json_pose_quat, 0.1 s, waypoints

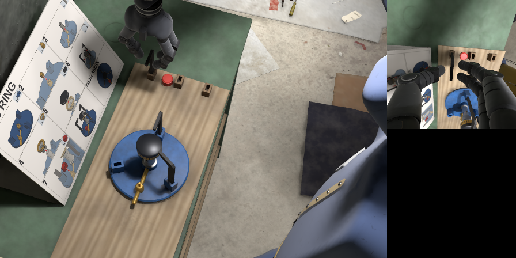R 693 -46 132, 0 0 -100, -93 -38 0, 28, tips 0 -26 176, 15 24 178, -15 24 178. Camera 103 640 1428, 26 -40 -88, -78 -63 6
{"arm": {"position": [0.693, -0.046, 0.132], "rotation": [0.003, 0.830, -0.557, 0.000], "gripper": 0.028, "thumb": [0.000, -0.026, 0.176], "index": [0.015, 0.024, 0.178], "middle": [-0.015, 0.024, 0.178]}}

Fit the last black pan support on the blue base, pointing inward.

{"arm": {"position": [0.692, -0.046, 0.130], "rotation": [0.002, 0.830, -0.557, 0.001], "gripper": 0.027, "index": [0.015, 0.025, 0.178], "middle": [-0.015, 0.025, 0.178]}}
